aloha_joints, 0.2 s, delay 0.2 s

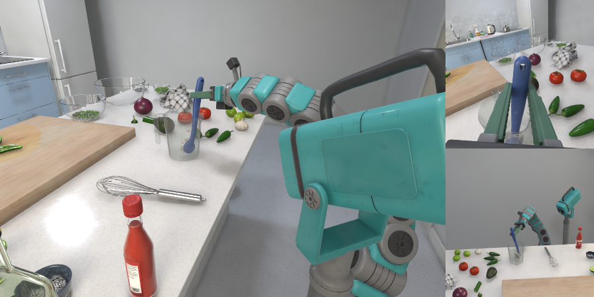R joints -51 -8 16 20 -73 18 -134, 554 82 1113, 94 26 -21, 21 -95 -23, 24. Torso joints 206. Camera -230 435 1332, 79 -44 -42, -48 -88 2
[-0.890, -0.144, 0.287, 0.354, -1.281, 0.307, -2.343, 0.30, 0.206]

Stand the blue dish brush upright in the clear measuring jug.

[-0.857, -0.148, 0.296, 0.367, -1.293, 0.300, -2.320, 0.60, 0.206]
